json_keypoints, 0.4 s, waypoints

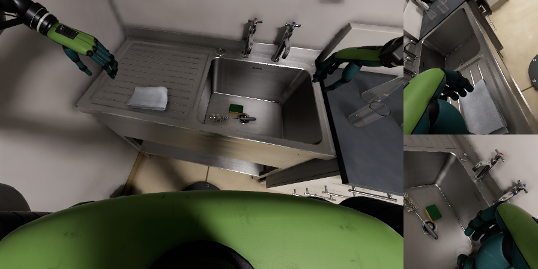R 445 -401 495, 0 1 -100, 96 30 0, 30, tips 15 25 124, 21 70 126, 4 70 126, -12 70 122, -27 72 109. L 515 343 488, 0 0 -100, 12 99 0, 70, tips 15 -4 124, 21 -89 125, 4 -89 126, -12 -90 122, -28 -92 108. Camera 112 -1 813, 44 -1 -90, -2 -100 0
{"right": {"points": [444.7, -401.4, 614.7, 420.6, -408.0, 494.7, 468.5, -393.2, 494.7], "thumb": [14.9, 24.6, 124.4], "index": [20.8, 69.6, 125.6], "middle": [4.1, 69.9, 125.7], "ring": [-12.2, 69.8, 121.9], "little": [-27.4, 71.9, 108.9]}, "left": {"points": [515.3, 343.1, 608.4, 520.4, 387.4, 488.3, 509.7, 298.2, 488.6], "thumb": [15.2, -4.0, 124.3], "index": [21.1, -88.8, 125.2], "middle": [4.1, -88.9, 125.6], "ring": [-12.2, -89.6, 121.8], "little": [-27.6, -91.7, 108.3]}}

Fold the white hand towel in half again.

{"done": true}
